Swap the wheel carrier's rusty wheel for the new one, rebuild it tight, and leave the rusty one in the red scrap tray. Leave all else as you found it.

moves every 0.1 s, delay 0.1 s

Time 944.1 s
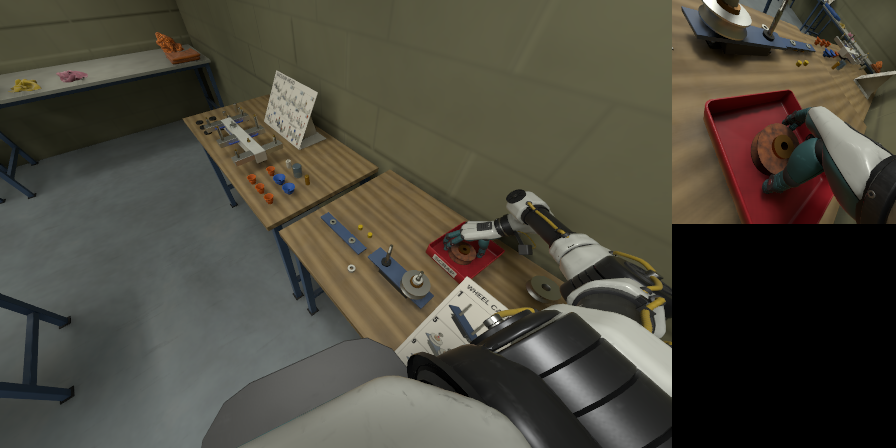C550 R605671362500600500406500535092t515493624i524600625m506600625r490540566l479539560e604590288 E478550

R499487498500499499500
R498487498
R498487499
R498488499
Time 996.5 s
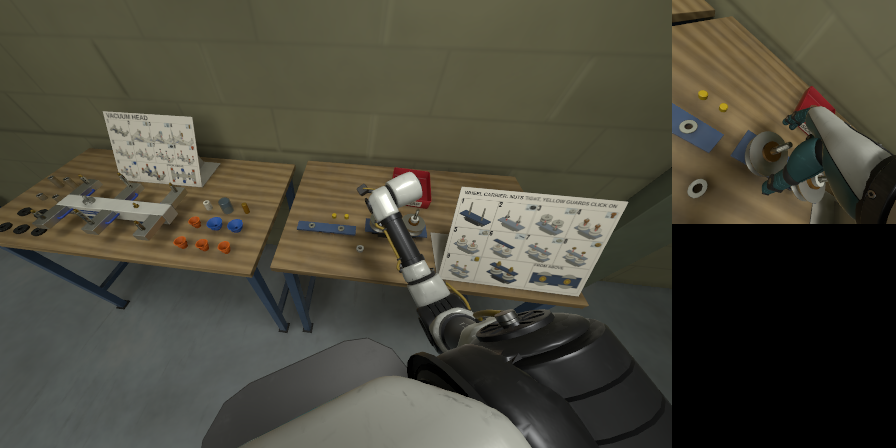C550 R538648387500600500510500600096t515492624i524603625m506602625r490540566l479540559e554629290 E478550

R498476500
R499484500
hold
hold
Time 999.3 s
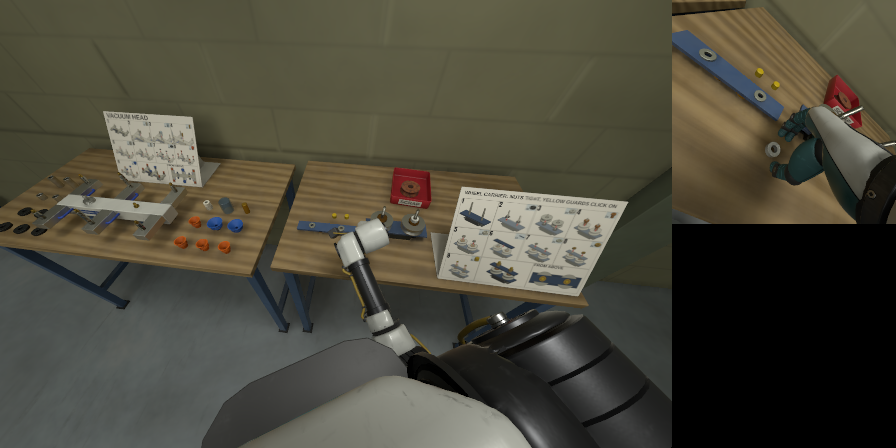C550 R519669366500600500509500600041t515519624i524575625m506575626r490540566l479539560e534638266 E478550

hold
R500499501
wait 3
R498501499
R498504500
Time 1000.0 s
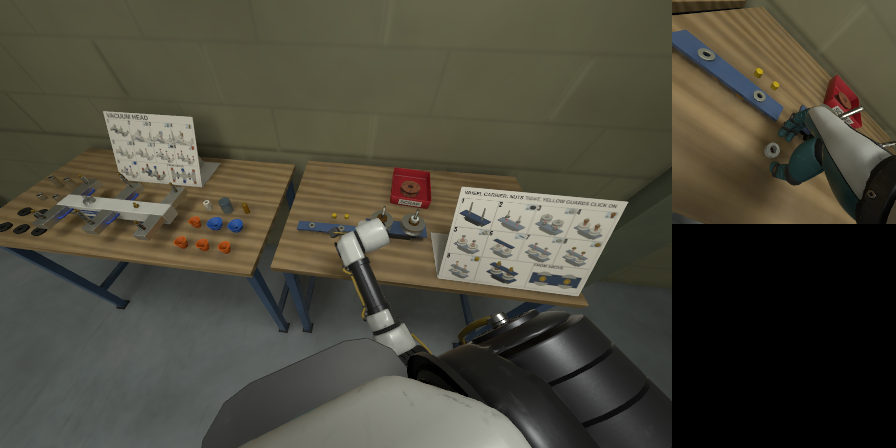C550 R519669367500600500509499600041t515519624i524575625m506575626r490540566l479539560e534638266 E478550

R498506500
R499505501
R499505501
R499504501
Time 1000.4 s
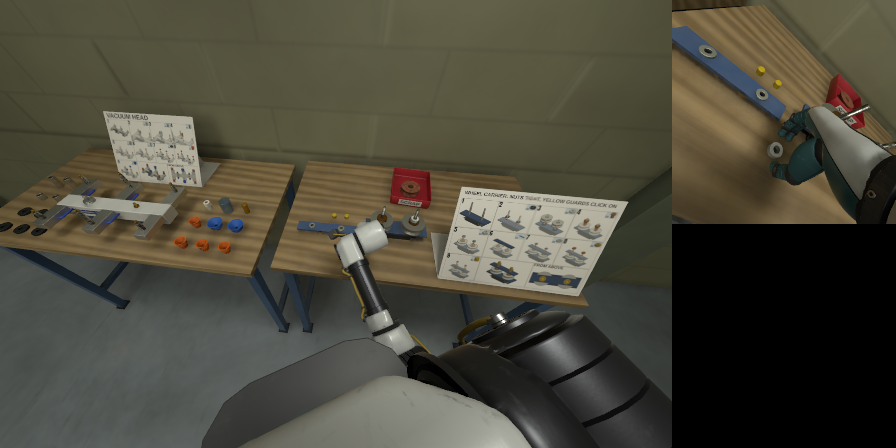C550 R519671367500600500509499600041t515519624i524575625m506575626r490540566l479539560e534638266 E478550

R499502500
hold
hold
hold
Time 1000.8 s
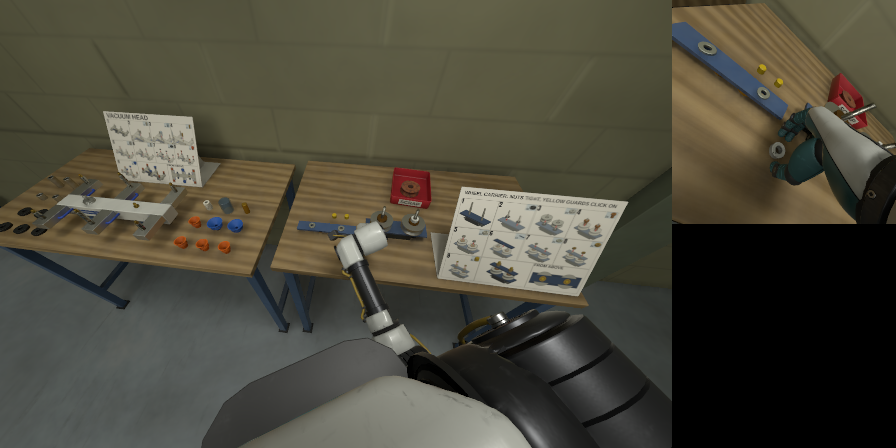C550 R519673367500600501509499600041t515519624i524575625m506575626r490540566l479539560e534638266 E478550

R499499499
hold
R499500500
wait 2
R500499499
R499500499
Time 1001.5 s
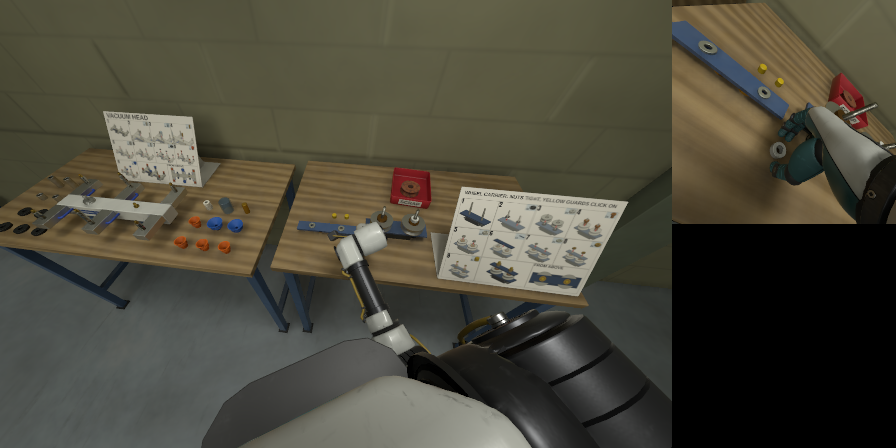C550 R519674367500600500509500600041t515519624i524575625m506575626r490540566l479539560e534638266 E478550

hold
R499500500
hold
hold
hold
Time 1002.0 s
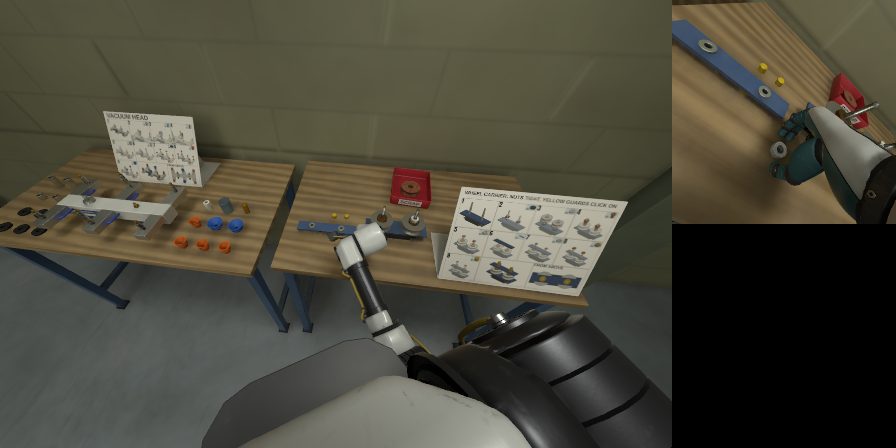C550 R519674367500600500509500600042t515519624i524575625m506575626r490540566l479539560e534638266 E478550

Rt500506500i500495500m500494500
hold
Ri500495500m500494500
Rt500505500i500495500m500494500
Rt500504500i500495500m500494500
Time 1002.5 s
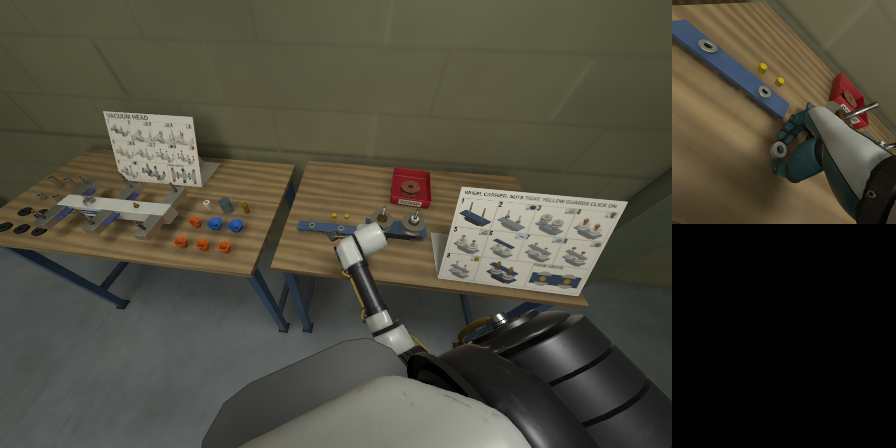C550 R519674367500600500509500600032t515523624i524570625m506569626r490540566l479539560e534638266 E478550

Rt500505500i500495500m500494500
Rt500505500i500495500m500494500
Rt500505500i500495500m500494500
Rt500501500i500495500m500494500
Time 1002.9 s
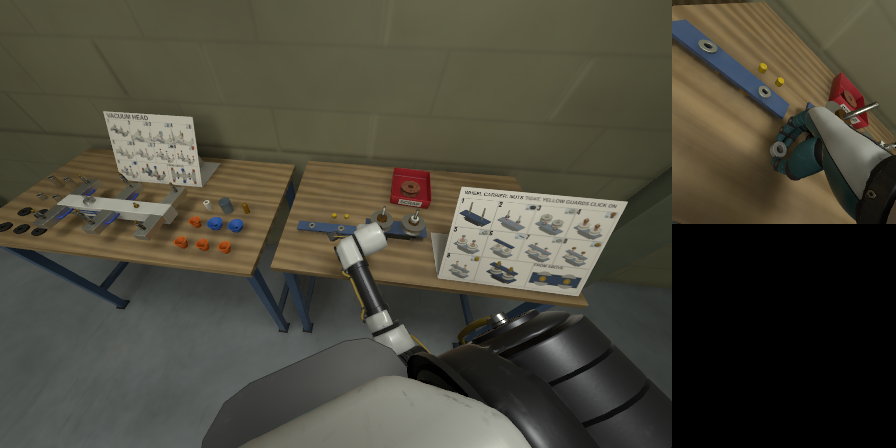C550 R519674367500600500509500600020t515527625i524564625m506561626r490540566l479539560e534638266 E478550

Rt500504499i500499500m500498499
Rt501509498i499498499m500497498r500500498l500500498
Rt501514496i499497498m500496497r500500497
Rt501512497r500500497l500500497
R499498500t501512497i500494499m499494498r500500497
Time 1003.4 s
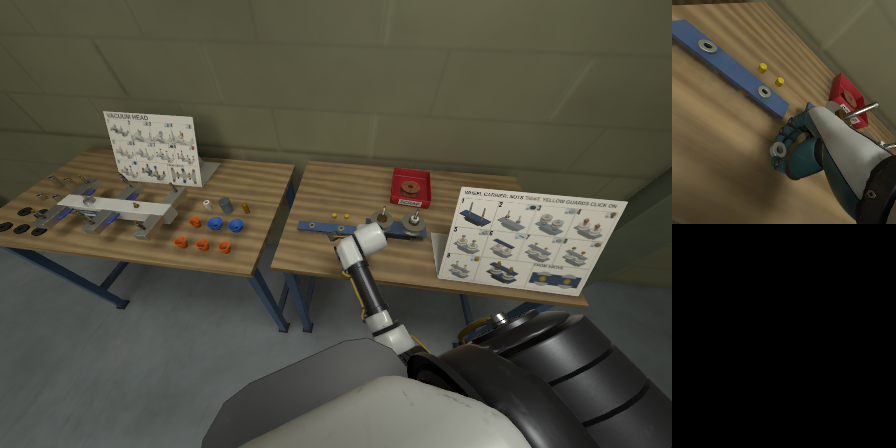C550 R519674367500600500509500600018t515528625i523563625m507560626r490540564l479539558e534638266 E478550

R499490500r500500497l501501498
R499482500500501501500r500500497l501501498
R500475500
R500472500m500496498r500500497l500500498
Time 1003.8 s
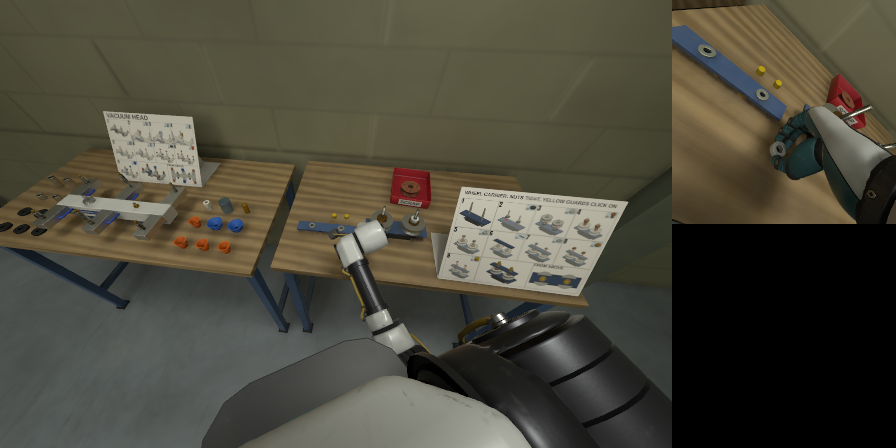C550 R519672367500600500510500600016t515529624i524563626m506559625r490540561l479540556e534638266 E478550

R501470501
R503469503i498493497r500501498l500500498
R505468506
R507468507
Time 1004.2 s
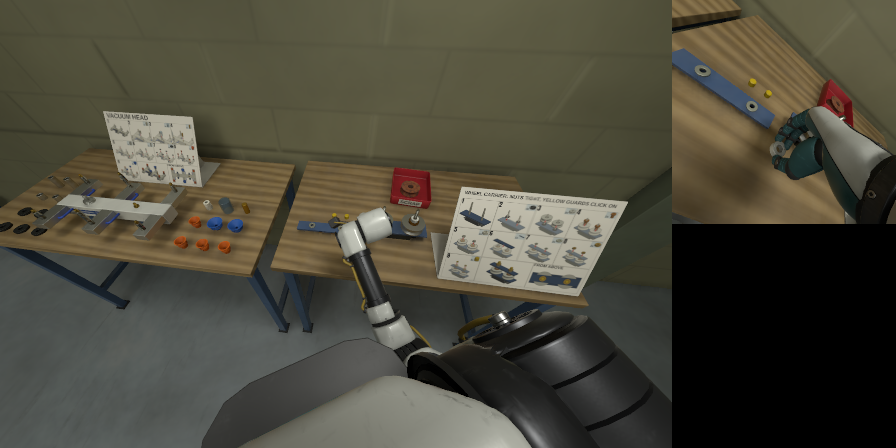C550 R520659368499600500510500599016t515529624i524563626m506558625r490540558l479540553e534637270 E478550

R509469510r499501499l500501499
R511471512
R514471515
R515473516t500511497r500501499l500501499
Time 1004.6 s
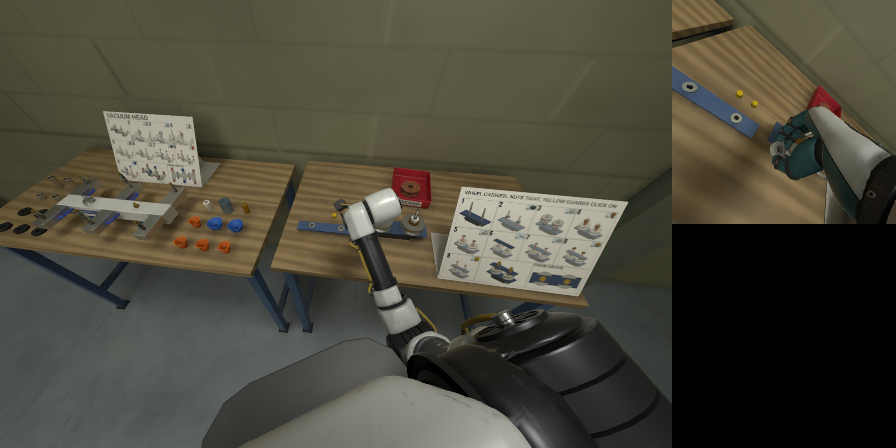C550 R523647372499600500510500599016t515529624i524563625m506558625r490541557l478541552e538635279 E478550

R516477517
R517482517
R517488518
R517493518
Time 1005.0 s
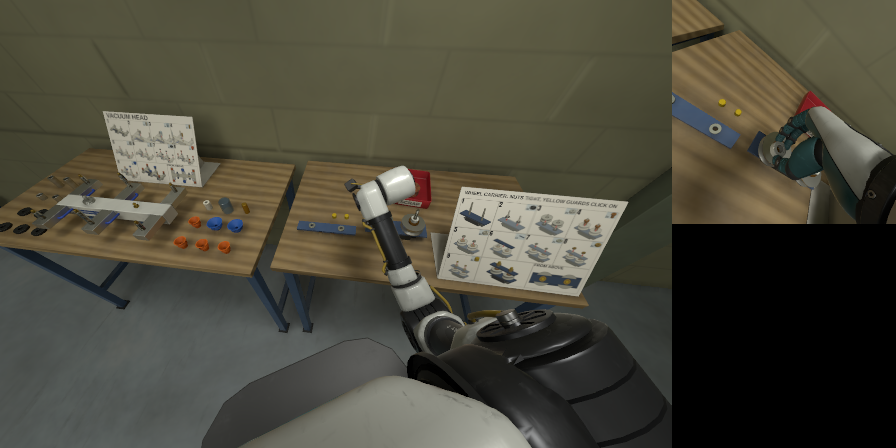C550 R530638380499600500510500599016t514530624i524563625m506559625r490542556l478542551e547631289 E478550

R515499516
R513501513
R508501507
hold
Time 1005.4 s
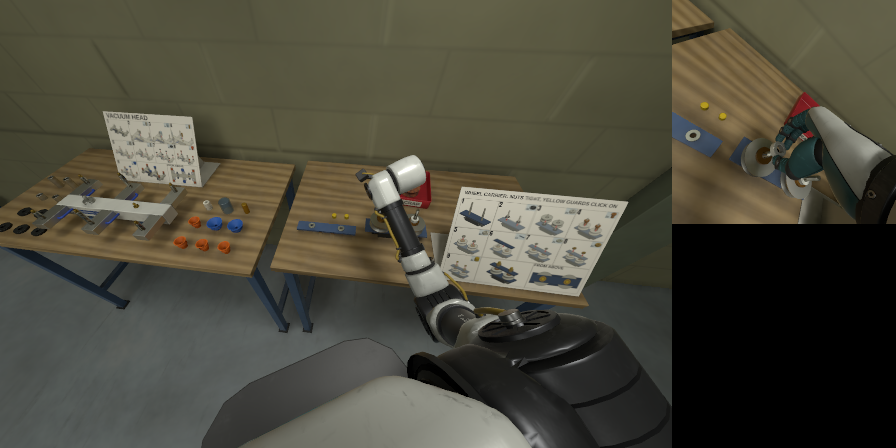C550 R536637386499600500510500599016t514530624i524563625m506559625r490542556l478542551e553627294 E478550

hold
hold
hold
hold
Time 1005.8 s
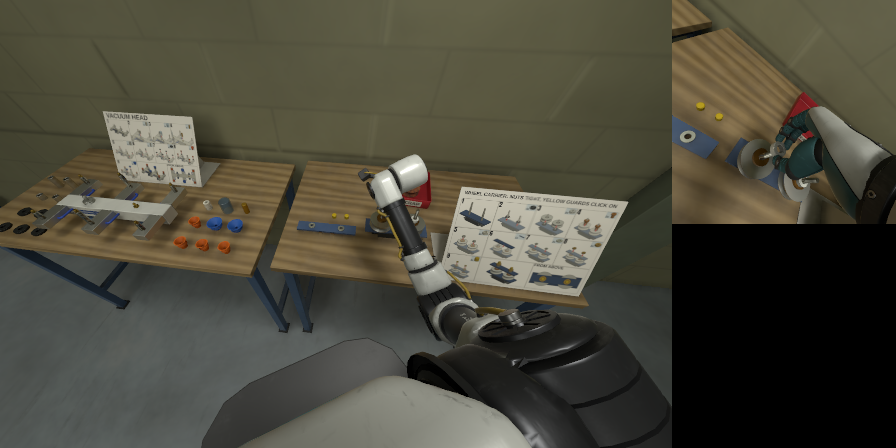C550 R538638387499600500510500599016t514530624i524563625m506559625r490542556l478542551e554626295 E478550

hold
R500500499
R500501498
R500502497
R500501498
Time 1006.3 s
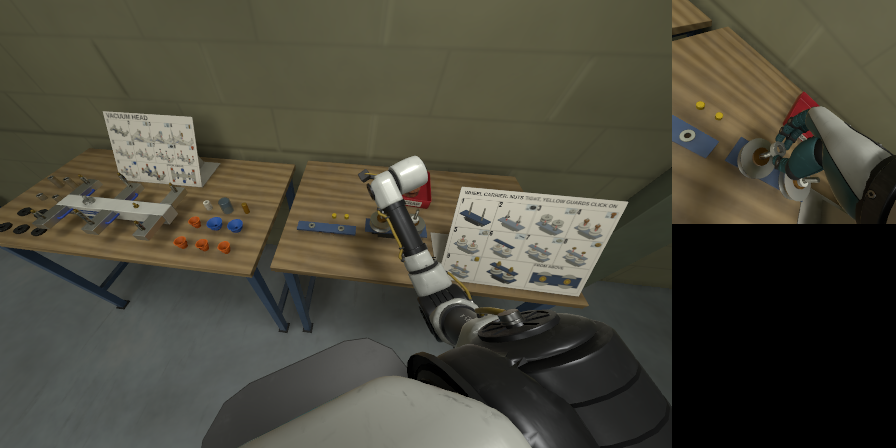C550 R538638387499600500510500599016t514530624i524563625m506559625r490542556l478542551e555627294 E478550

hold
R499499499
hold
Rt502511497r500501500
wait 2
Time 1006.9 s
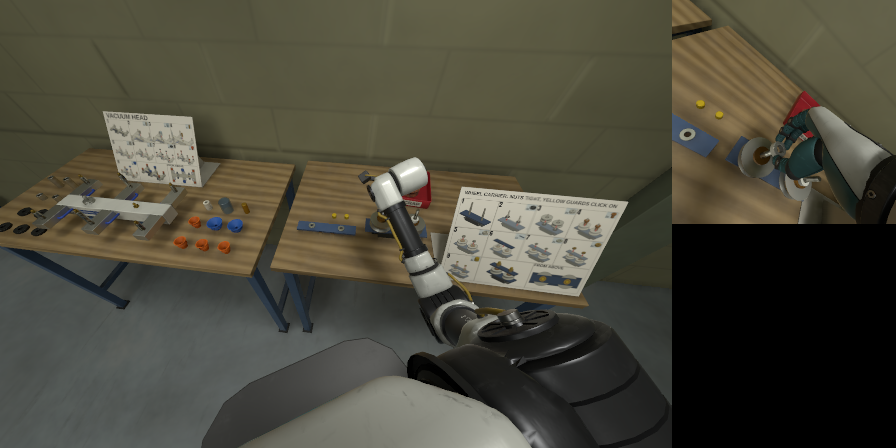C550 R538639387499600500510500599016t514530624i524563625m506559625r490542556l478542551e555627293 E478550

hold
hold
R499500499
R499501499
R500502499
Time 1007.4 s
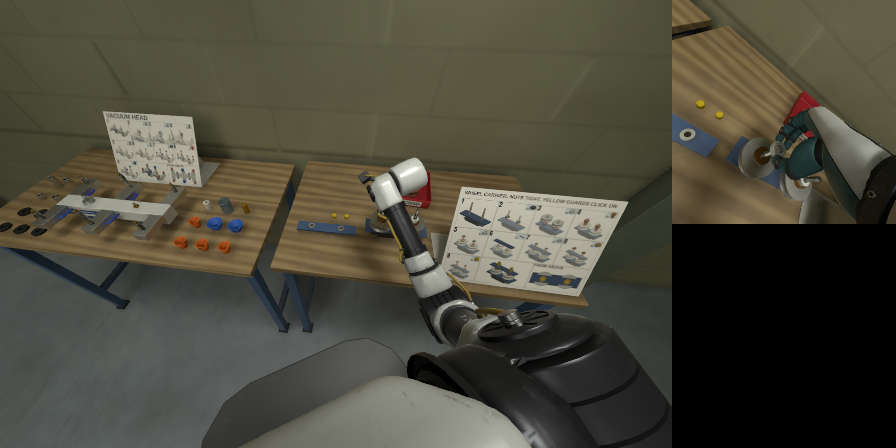C550 R538639387499600500510500599016t515530624i524563625m506559625r490543556l478542551e555627293 E478550

R500502499
R500503499
R499503499
R499502499
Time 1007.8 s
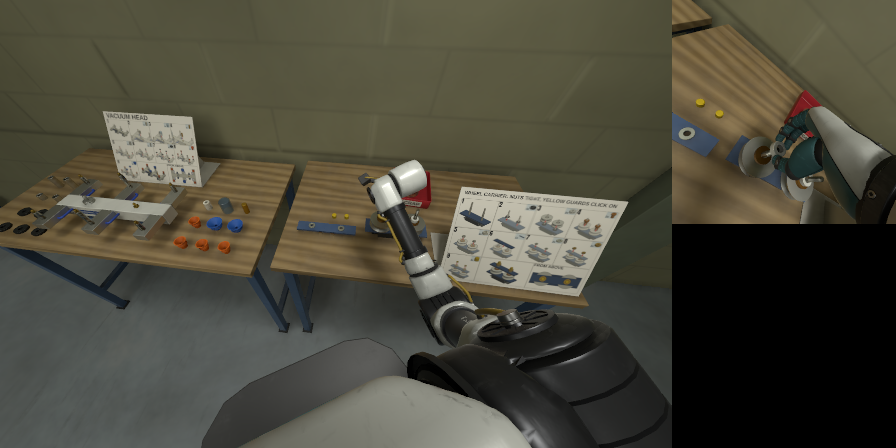C550 R538641387499600500510500599016t515530624i524563625m506559625r490543556l478542551e555627293 E478550

R499502499
R499502499
R499502499
R499503499
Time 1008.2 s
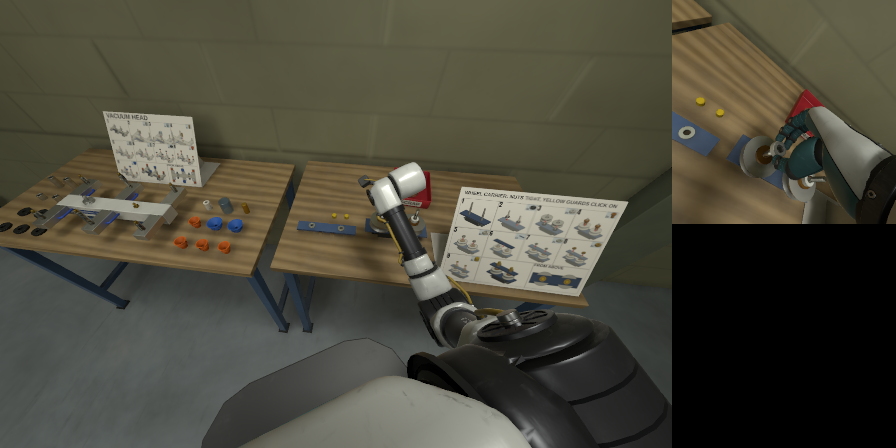C550 R538643387499600500510500599016t515530624i524563625m506559625r490543556l478542551e555628292 E478550

R500504499
R500504499
R499504499
R499504499i499492498m501497499
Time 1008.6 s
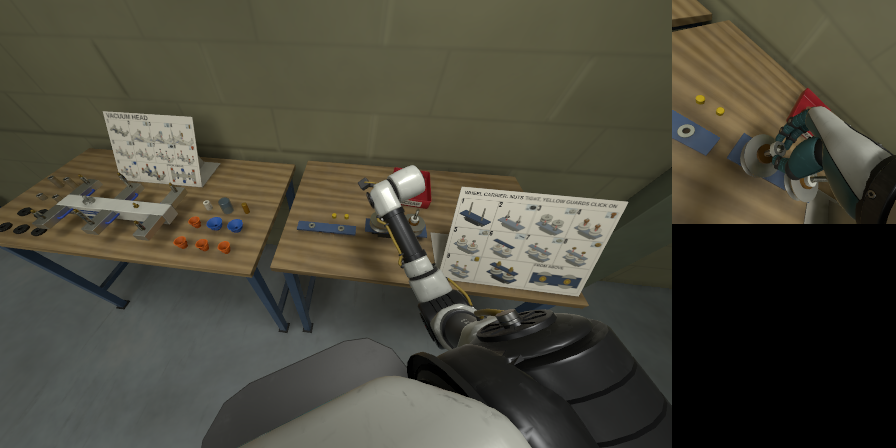C550 R538645387499600500510500599016t515530624i524563625m506558625r490543556l478542551e555628291 E478550

R499504499
R499504499
R499505499
R499505499
